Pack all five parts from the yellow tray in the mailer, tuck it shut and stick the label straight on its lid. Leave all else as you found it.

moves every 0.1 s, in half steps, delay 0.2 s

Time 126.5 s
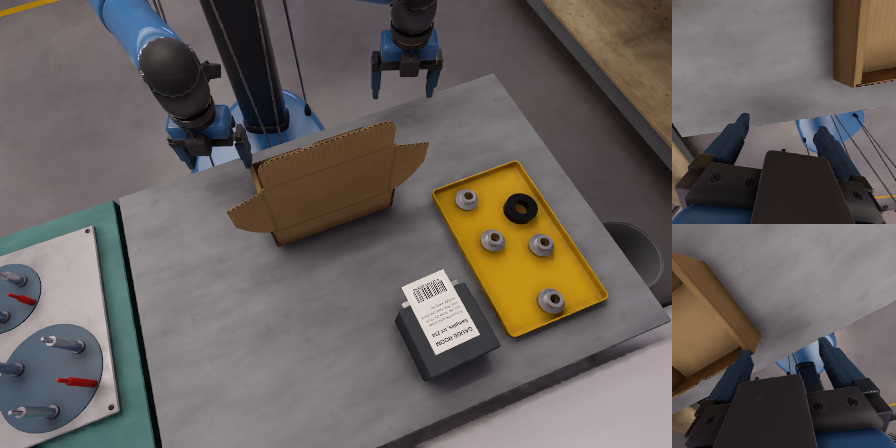C565 R443661356500600500400500501094e398613421 L530661394500600500400500501094e483627454

hold
R489496504496500499500 L493496496496500499500
R470492507492500500500 L481490492490500500500
R443488516484502500500 L466484486484498500500
R419482522477502501500 L455478479477498501500
R408478526473502502500 L448476476473498500500
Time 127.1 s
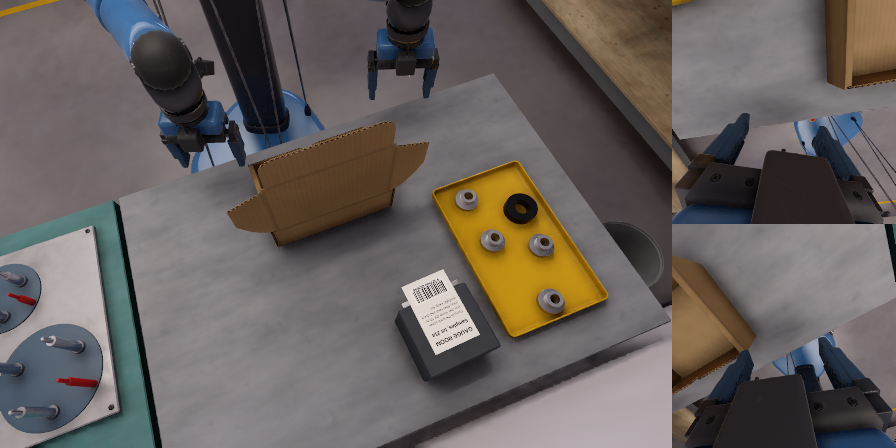C565 R439660357500600495400500501094e395615424 L527660392500600495400500501094e482628455

R405474527471502501500 L446474475471498500500
R406474525471502501500 L449474474469498499500
R406474524470502503500 L449474474469498501500
R408474524470502503500 L449474474471500501500
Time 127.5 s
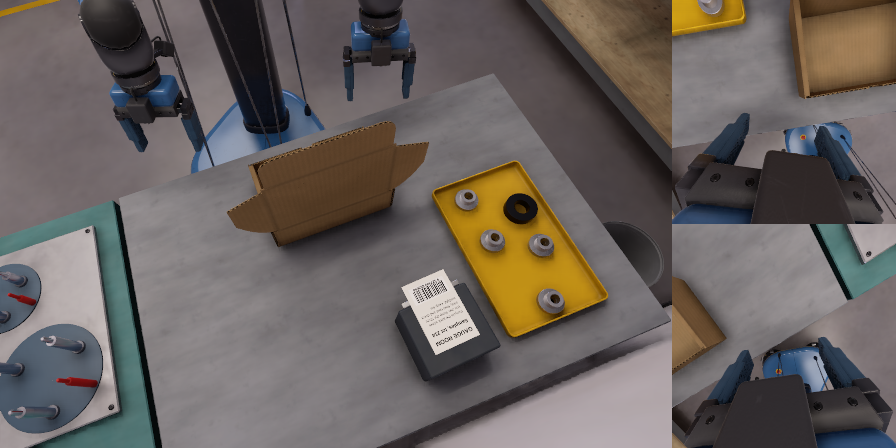C565 R418655363500597474400501503094e382624440 L516654387501597475400501499094e476628463

R409472522472502504500 L448472476471500500500
R407470522473502502500 L448472476471498500500
R404472523471502501500 L448472476471498501500
R404472525470504503500 L450474476471498501500
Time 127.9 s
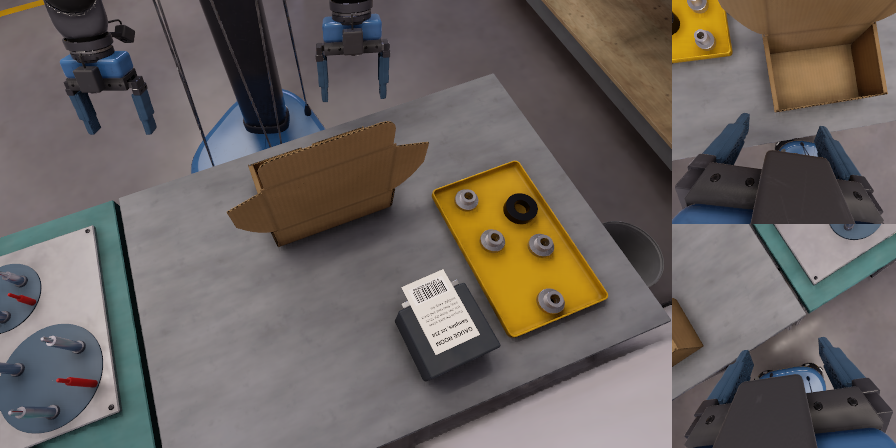C565 R398649367498589454400500504094e371628459 L504649381502589454400501497094e471627473

R408472524470504503500 L451474474471498500500
R425476522477502501500 L460478478478500499500
R449482515484502500500 L473484485484500500500
R472490506489502502500 L486492491489500502500
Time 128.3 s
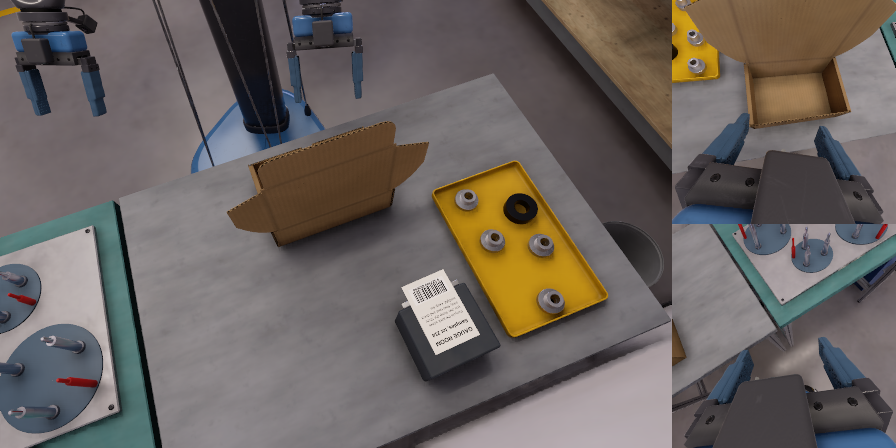C565 R377643373496577436400500506094e365626481 L493643375503577436400500496094e470625484

R489498502 L495496495
hold
hold
hold
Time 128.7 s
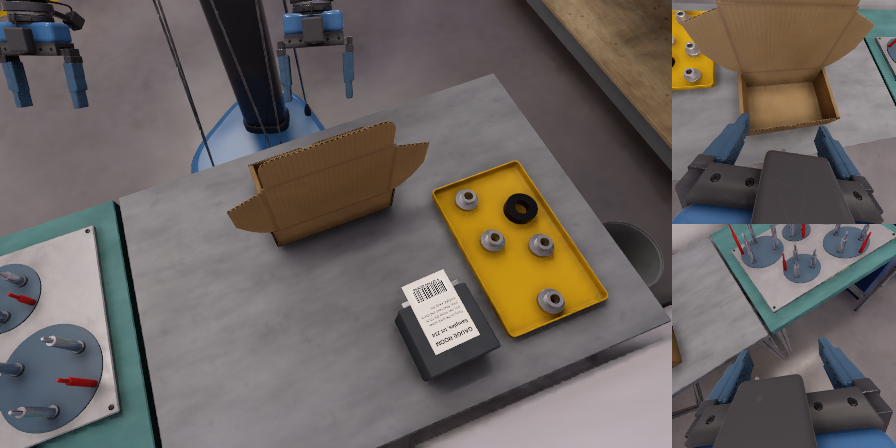C565 R372641374496573432400500507094e366624490 L490641374503573432400500496094e471624487

L500500502 B502503502
B508512507
B515524514
B522534520
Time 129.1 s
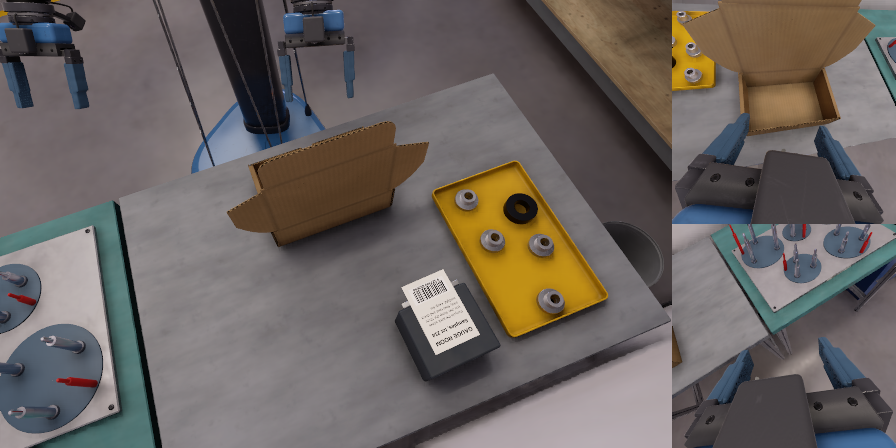C565 R373641374496573432400500506094e367624489 L491641374503573432400500495094e471624487

B527542525
B530548528
B531550529
B531549529
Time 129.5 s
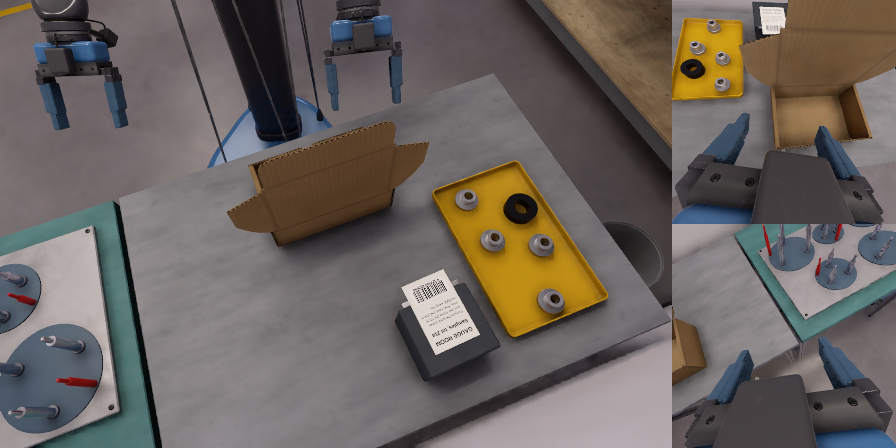C565 R397641360501573432400500499094e380624477 L515641368508573432401500489094e485624481

B529546527
B524539523
B519531519
B513520512
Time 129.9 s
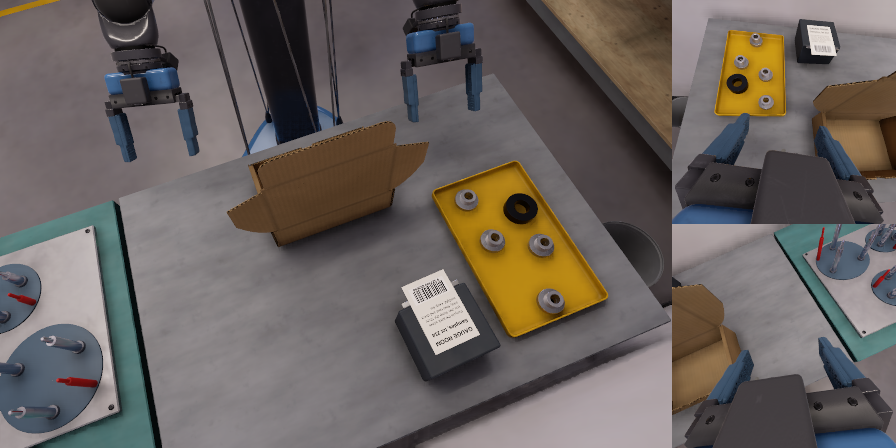C565 R429641345506573432400500491094e403624460 L546641363513573433402499480094e506624473

B506509505
hold
L489494504
hold
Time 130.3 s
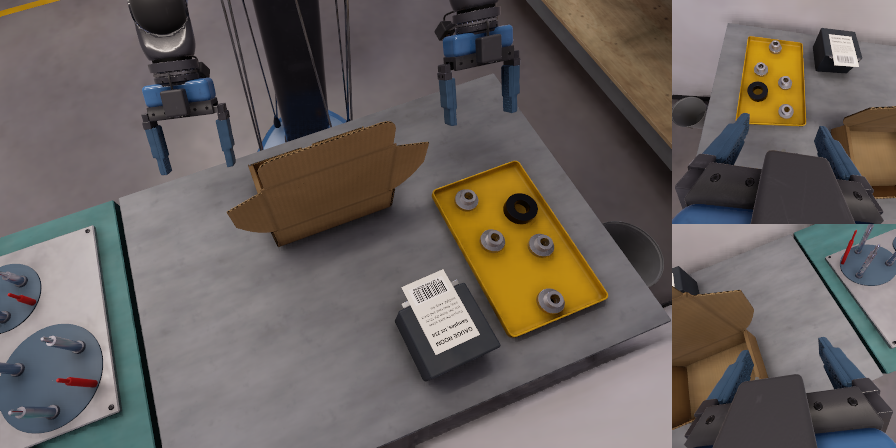C565 R442641340508573432401499488094e413624453 L558642362515573434403499477094e516624470

hold
hold
hold
hold
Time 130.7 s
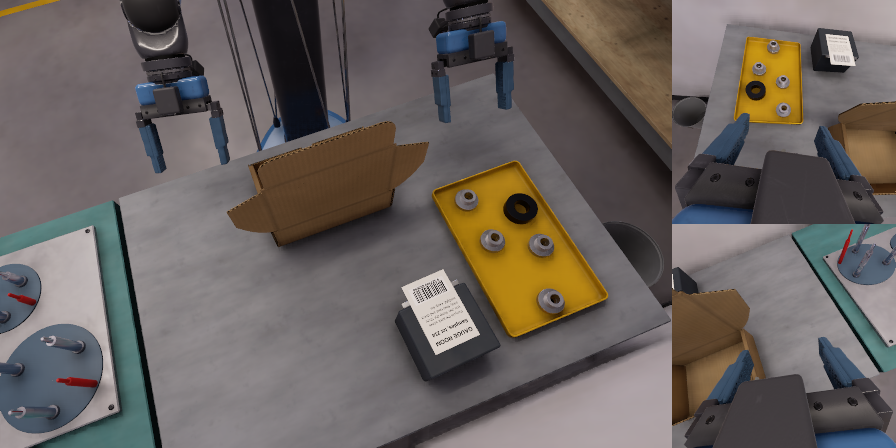C565 R440641341508573432401500488094e413624453 L556641362515573433403500477094e516624470

hold
hold
R484500496502488500500 L504512484510498502460
R470502489504476501500 L510528467519494506460
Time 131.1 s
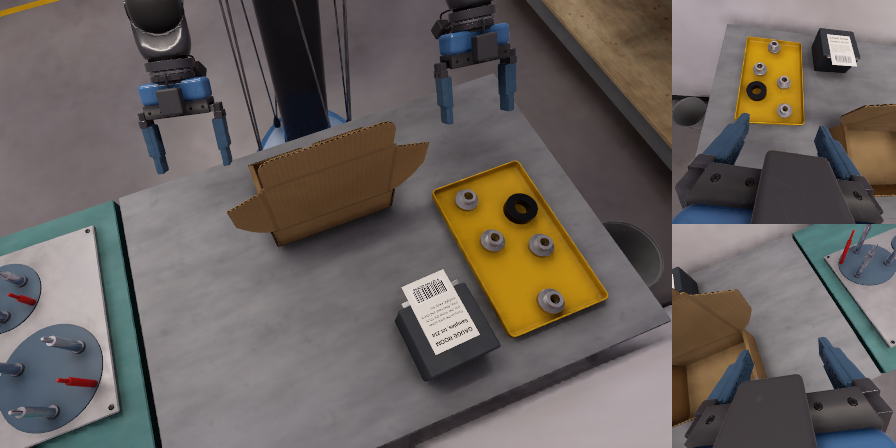C565 R440641341508573432401500488094e413624453 L556641362515573433403500477094e516624470

R463502483504468501500 L509540451527492508460
R461500483504464501500 L507546442533490510500
R457502484503464503500 L505548444535490510500
R456502486503464503500 L502546449535492510461
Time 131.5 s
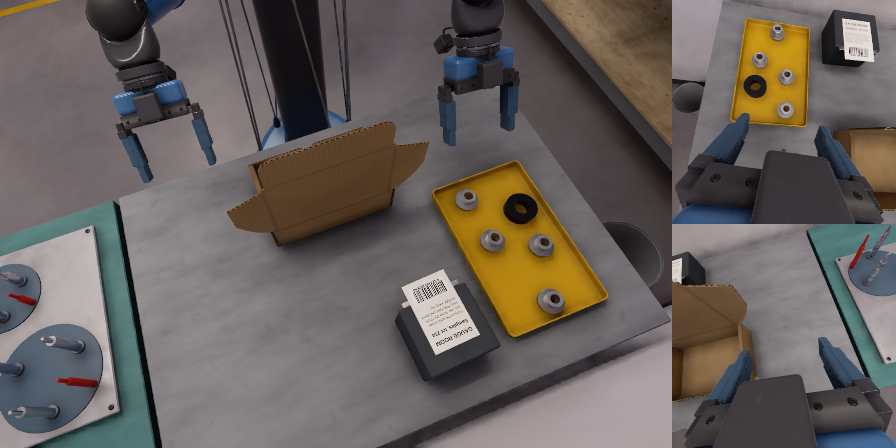C565 R434641339521575437405500469094e420625452 L558648354514583447404499473090e522627459

R460500489504468501500 L501534459527492508500
R467498492502476500500 L501522469519494504500
R482498496500486500500 L501510486
L501502496502500500500
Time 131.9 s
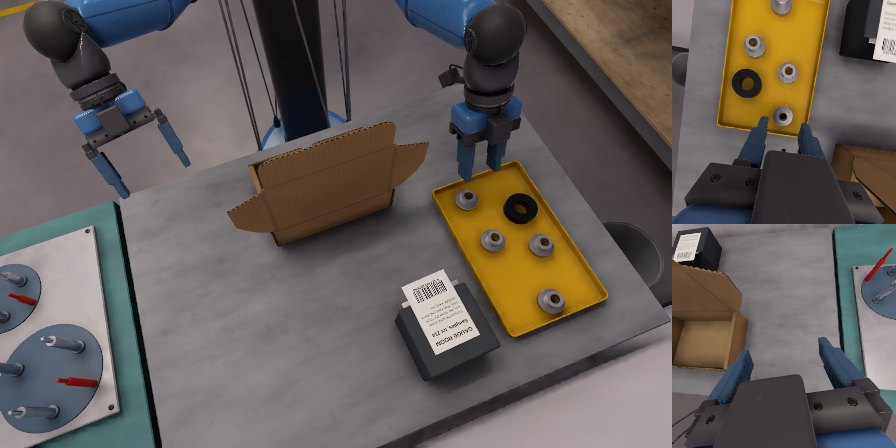C565 R424641335535576446416500446094e425627439 L559657344511594468406500466044e530627437

hold
hold
hold
hold
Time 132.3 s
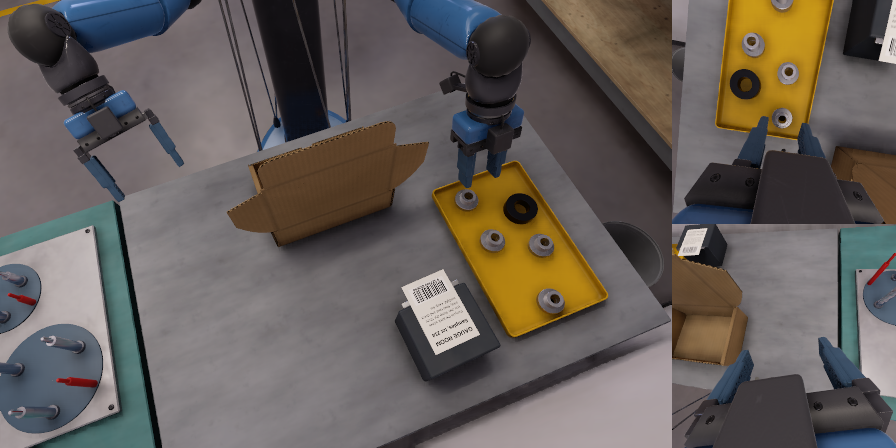C565 R423641335538576447418500442094e424627436 L559658343511595471406500466044e531627433

hold
R500500498 L500500498
hold
hold
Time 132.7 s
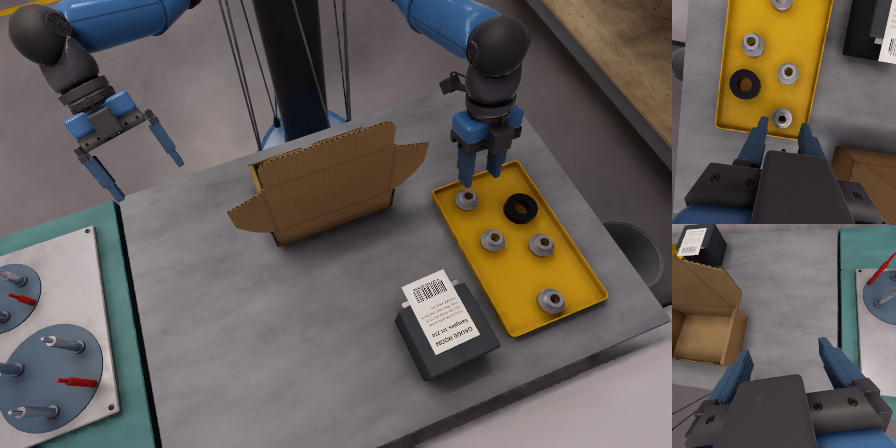C565 R423641335537576447418500442094e424627436 L559658342511595471406500466044e531627433

hold
L500518502
L500536502502500500500
L500546500
L502552500
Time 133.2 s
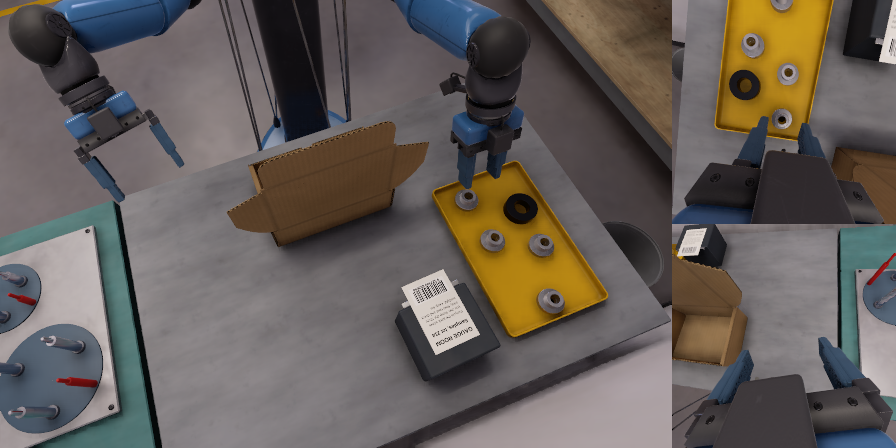C565 R423641335537576447418500443094e424627436 L559660342511595471406500466044e531627433

L502550500
L500544500
L500534500
L500524500
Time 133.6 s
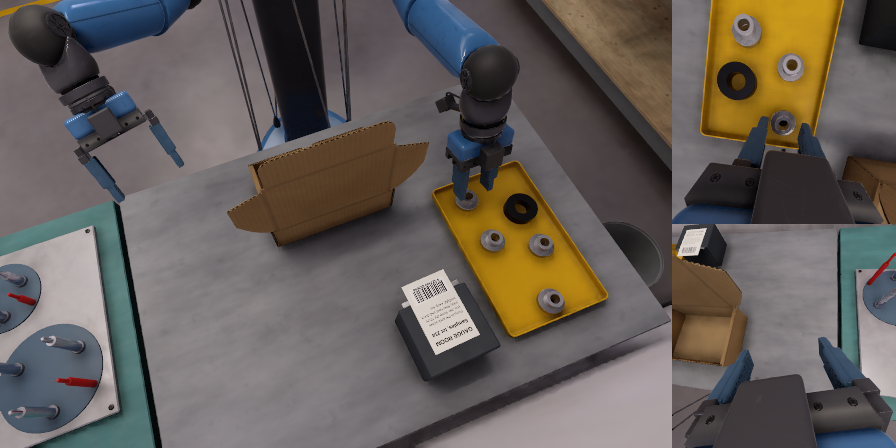C565 R423641335537576447418500443094e424627436 L559671342511595472406500466044e531627435

L500512500
hold
hold
L500498502500500502460
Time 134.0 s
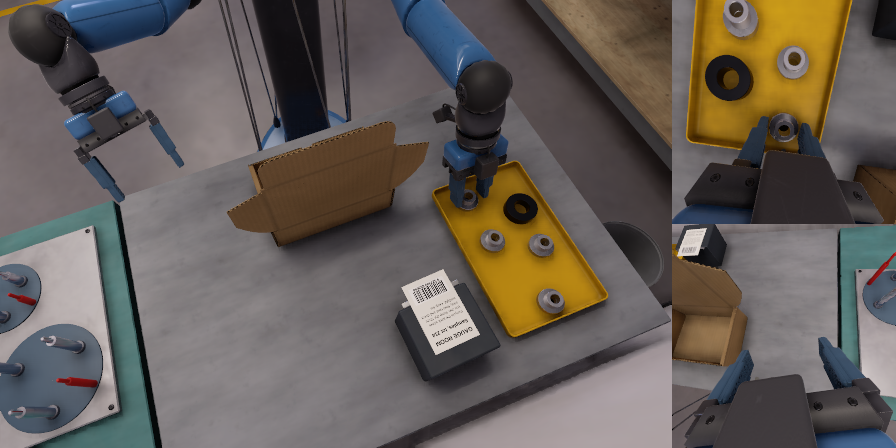C565 R423641335537576447418500443094e424627436 L559676342511595471406500466044e530627435

L500498502500500502460
L500500500500500500460
hold
L500500500500500500469
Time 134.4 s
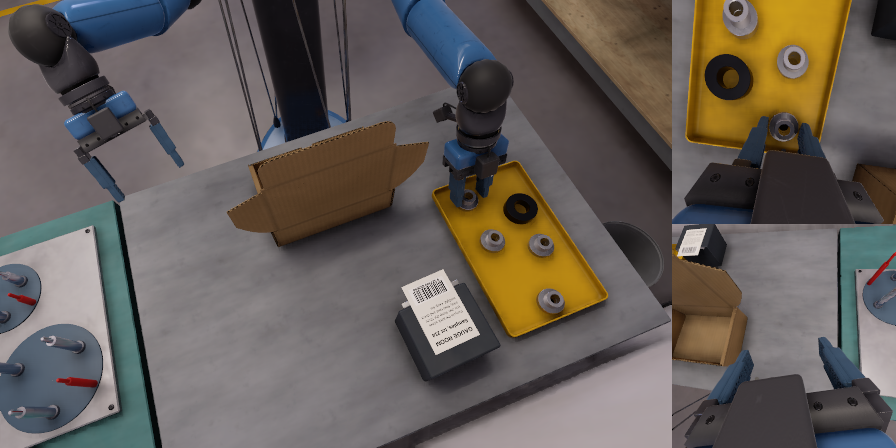C565 R423641335537576447418500443094e424627436 L559676342510595471406499466039e530627436

hold
L500488500
L500470498
L502446499
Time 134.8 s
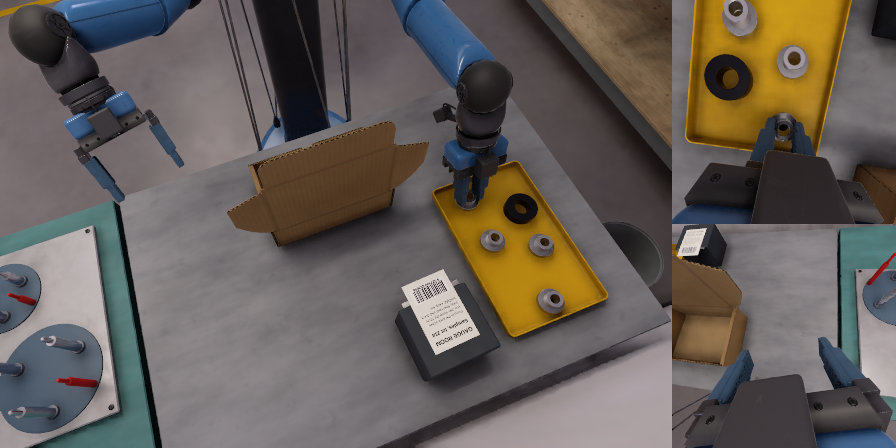C565 R423641335537576447418500443094e424627436 L559676342510595471406499466026e530627436

L502428500
L500422502
L500428500
L500450498
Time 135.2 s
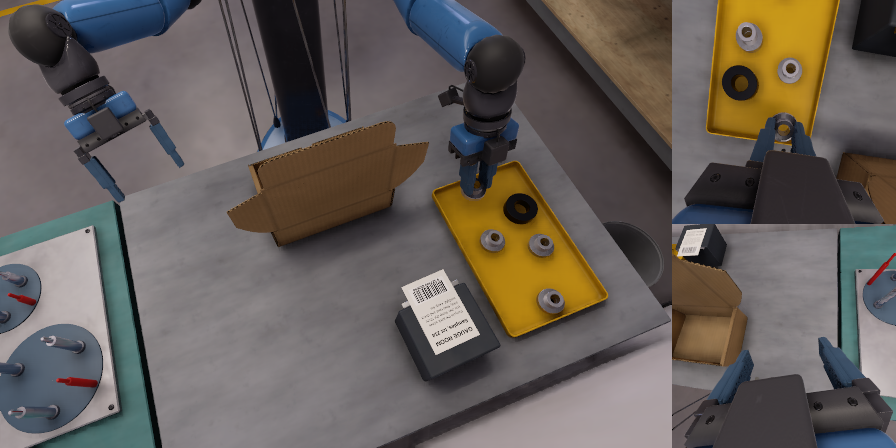C565 R423641335537576447418500443094e424627436 L559663342510595471406499466026e531627434

L500478500
hold
hold
hold
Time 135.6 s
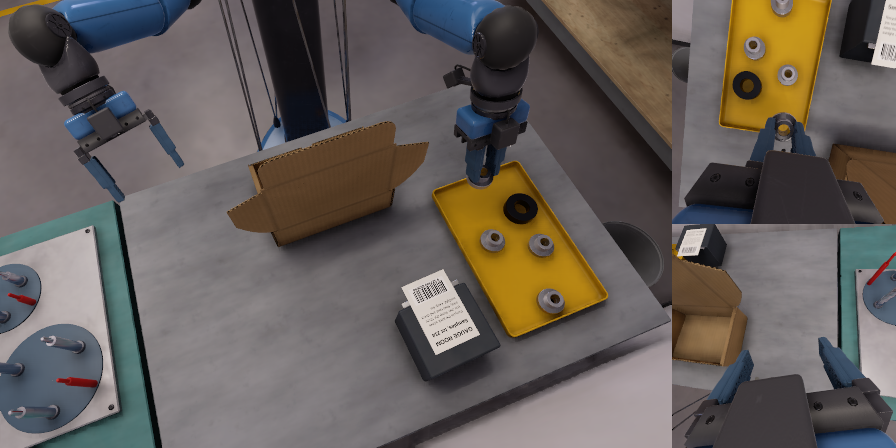C565 R423641335537576447418500443094e424627436 L559655342510595471406499466026e532627431

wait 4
L487494530
L470488559
L450486573
L431486575
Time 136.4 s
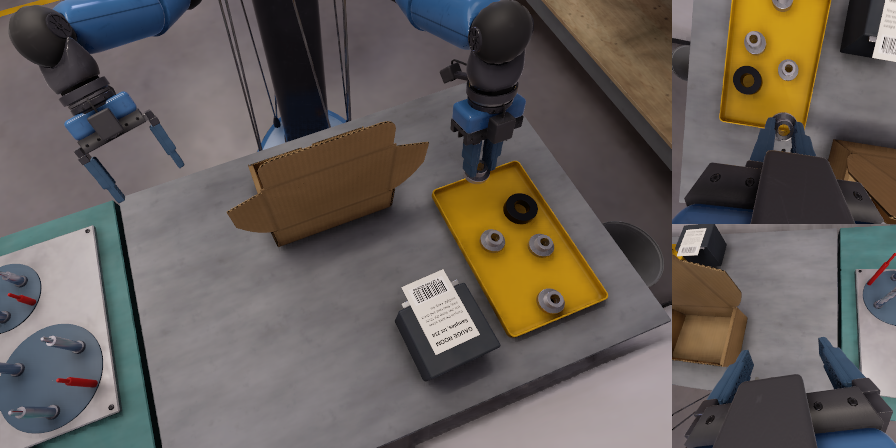C565 R423641334537576447418500443094e424627436 L557654347510595471406499466026e531627433

L413488558
L402490535
L395494509
L392496487
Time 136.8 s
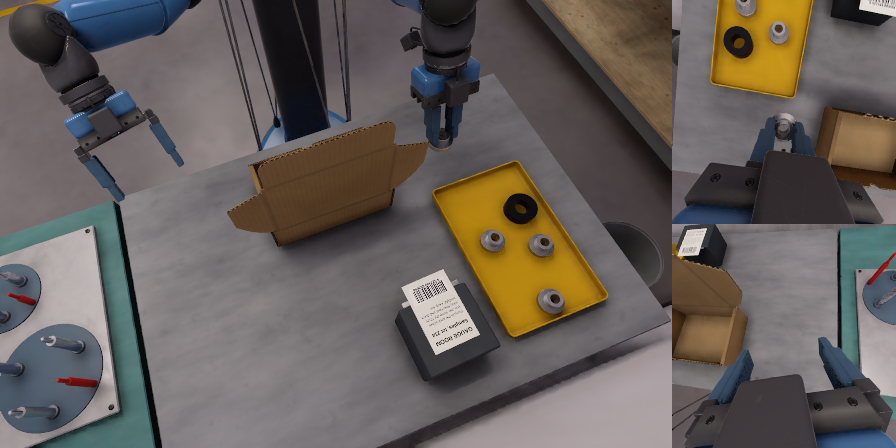C565 R423641335537576447418500443094e424627436 L541651361511595471406500465026e527628449

L394496469
L396498460
L398498452
L399498448
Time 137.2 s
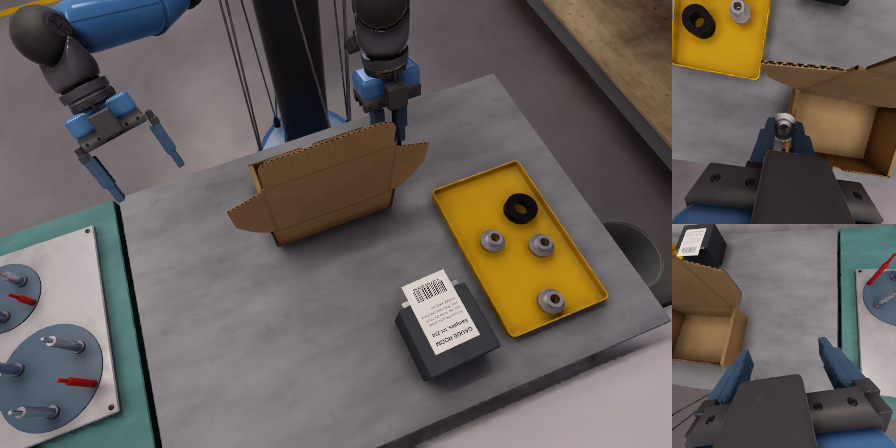C565 R423641335537576447418500443094e424627436 L518650357511595471406500465026e527628446

L399500448
L399502448
L399504448
L405508451
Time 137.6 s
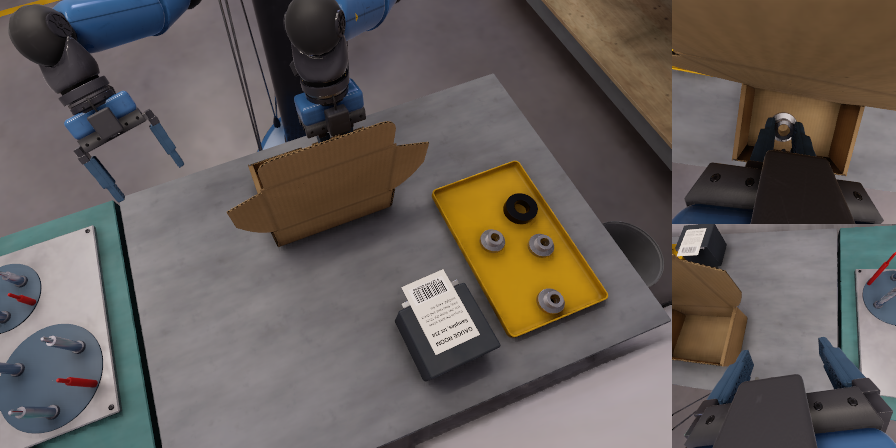C565 R423641335537576447418500443094e424627436 L496650346511595471406500465026e521627432

L422532464
L444560475
L472578487
L493580496
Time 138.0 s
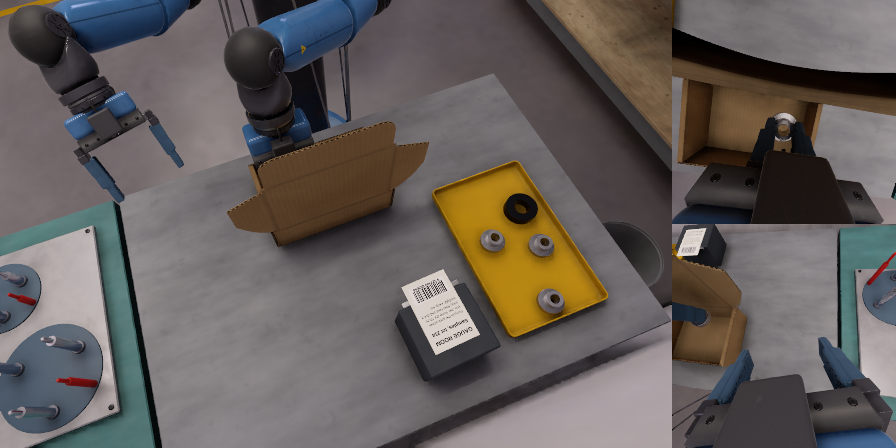C565 R423641335537576447418500443094e424627436 L478656337511595472406500465026e512623420

L500568500
L500552500
L500536502
L498524500
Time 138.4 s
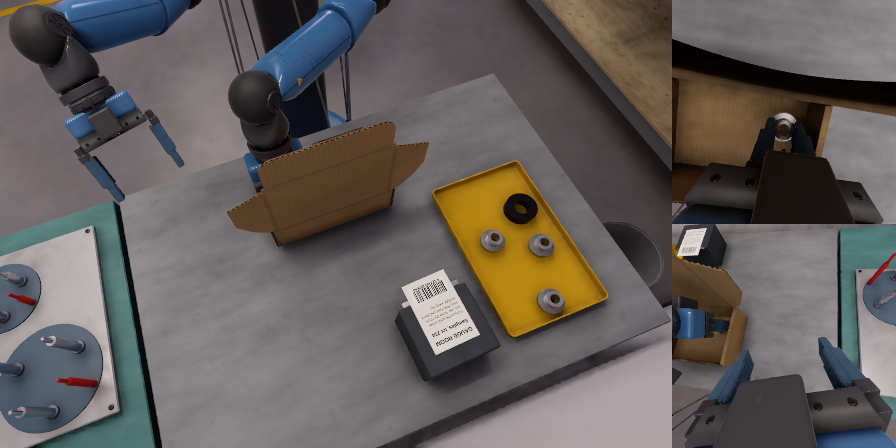C565 R423641335537576447418500443094e424627436 L476672336510595471406500466026e511623420

L498512500
hold
hold
L502500500500500500515
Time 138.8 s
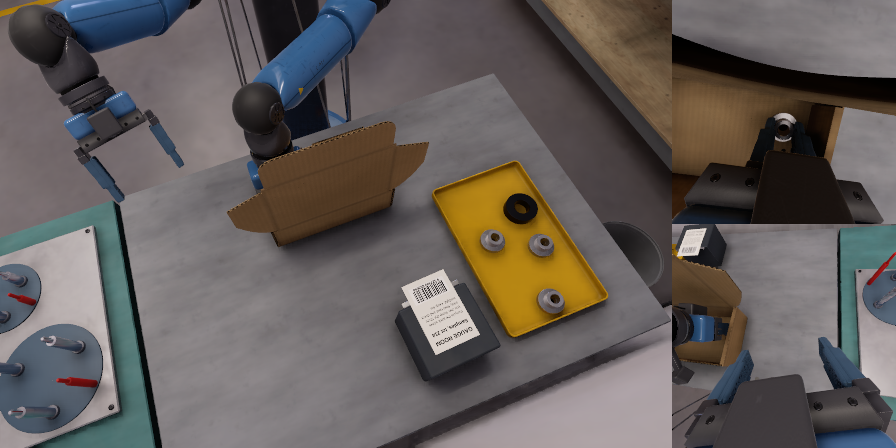C565 R423641335537576447418500443094e424627436 L475677336510595471406499466026e512623421

L500500500500498500512
hold
L500498500
L500496500
L502482500
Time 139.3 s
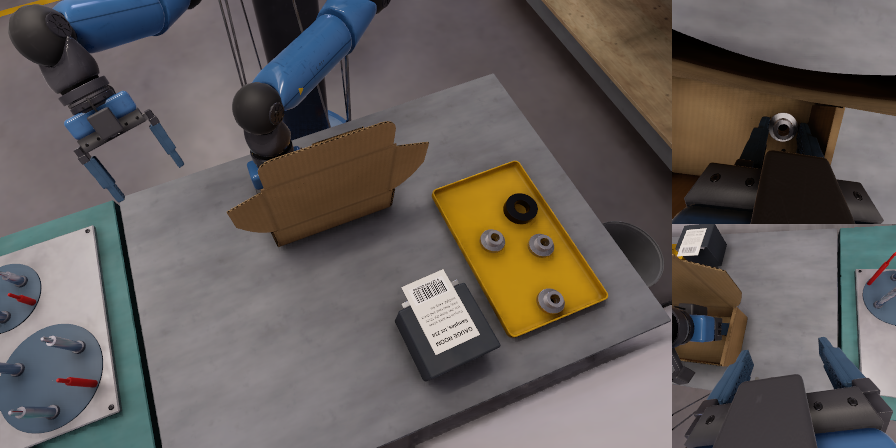C565 R423641335537576447418500443094e424627436 L475677336510595471406500465041e511623421

L501462502
L502436500
L506418499500502500506
L525418508
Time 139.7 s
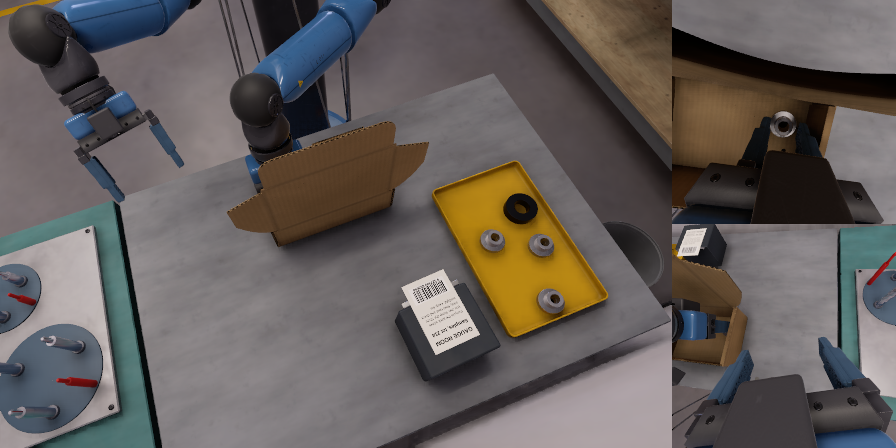C565 R423641335537576447418500443094e424627436 L476671336510595471406499465038e512623421

L547432519
L571462531
L589488539
L597500541
